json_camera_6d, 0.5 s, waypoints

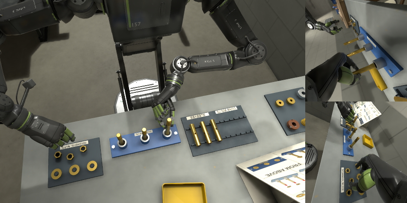R -311 122 683, -1 47 88, 96 26 -13, 34, tips 15 13 124, 15 80 126, 6 43 74, -10 40 66, -21 39 60. L 56 83 715, 29 95 -11, 95 -27 15, 3, tips 16 -35 124, 16 -60 126, 7 -45 63, -10 -43 55, -22 -41 51. Base. Camera 786, 1 -47 -88
{"right": {"position": [-0.311, 0.122, 0.683], "rotation": [0.291, -0.845, 0.449, 0.957, 0.262, -0.128], "gripper": 0.034, "thumb": [0.015, 0.013, 0.124], "index": [0.015, 0.080, 0.126], "middle": [0.006, 0.043, 0.074], "ring": [-0.010, 0.040, 0.066], "little": [-0.021, 0.039, 0.060]}, "left": {"position": [0.056, 0.083, 0.715], "rotation": [-0.111, 0.151, 0.982, 0.952, -0.268, 0.149], "gripper": 0.003, "thumb": [0.016, -0.035, 0.124], "index": [0.016, -0.060, 0.126], "middle": [0.007, -0.045, 0.063], "ring": [-0.010, -0.043, 0.055], "little": [-0.022, -0.041, 0.051]}, "base": [0.000, 0.000, 0.000]}

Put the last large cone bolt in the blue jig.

{"right": {"position": [-0.311, 0.122, 0.683], "rotation": [0.291, -0.844, 0.450, 0.957, 0.262, -0.128], "gripper": 0.034, "thumb": [0.015, 0.013, 0.124], "index": [0.015, 0.081, 0.125], "middle": [0.006, 0.043, 0.074], "ring": [-0.010, 0.040, 0.066], "little": [-0.021, 0.039, 0.060]}, "left": {"position": [0.056, 0.085, 0.721], "rotation": [-0.111, 0.151, 0.982, 0.952, -0.268, 0.149], "gripper": 0.000, "thumb": [0.016, -0.047, 0.121], "index": [0.018, -0.049, 0.122], "middle": [0.007, -0.045, 0.064], "ring": [-0.010, -0.042, 0.055], "little": [-0.021, -0.041, 0.051]}, "base": [0.000, 0.000, 0.000]}
